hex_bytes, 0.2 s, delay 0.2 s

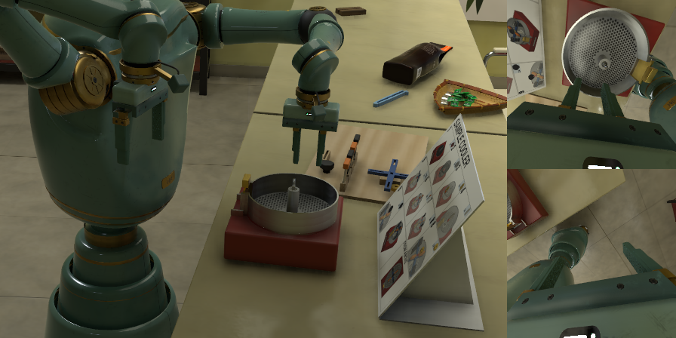R -168 587 1354, 0 100 0, -39 0 -92, 110. L 146 711 1604, 0 100 -1, -99 0 16, 37. Base. Camera 897, 2 42 91, 100 -5 0

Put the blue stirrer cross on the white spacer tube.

8008008008008008000006126D0854804810812AF0800800800
